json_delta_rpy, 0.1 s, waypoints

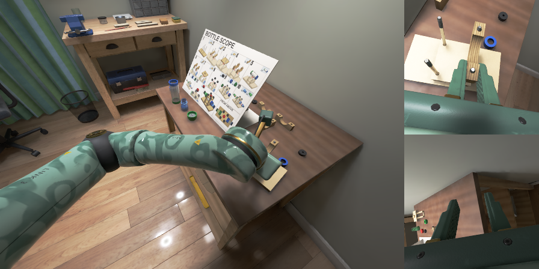R 417 -562 944, 74 -21 -64, -66 -41 -63, 38. L 467 -150 862, 50 -50 -71, -71 -70 -1, 16. Base. Head 3 48. Camera 215 4 1220, 67 3 -74, 5 -100 0

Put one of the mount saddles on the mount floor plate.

{"right": {"position": {"x": -0.1, "y": 0.5, "z": 0.3}, "rotation": {"roll": 0.1, "pitch": 0.4, "yaw": -0.2}}, "left": {"position": {"x": -0.1, "y": 0.6, "z": -36.9}, "rotation": {"roll": -0.6, "pitch": -0.1, "yaw": 0.5}, "grip": 0.00}, "base": {"forward": 0.0, "left": 0.3, "turn_left": 0.0}}
